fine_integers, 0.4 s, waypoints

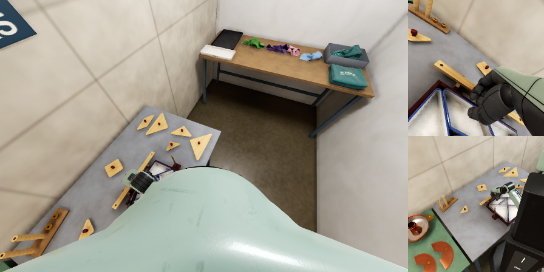R 278 364 874, 1 0 -100, 45 89 1, 15, tips 19 39 149, 31 74 150, 8 73 150, -13 48 79. Base. Camera 99 -1 1666, 54 -1 -84, -1 -100 0
27829,36371,87377,7279,30430,53,1526,1910,3921,14902,3081,7364,14963,792,7348,14969,-1335,4846,7900,0,0,0

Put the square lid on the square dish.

27805,36343,96589,7279,30430,52,1522,1907,3935,14901,3083,7435,14959,789,7339,14972,-1336,4846,7954,16,0,-4
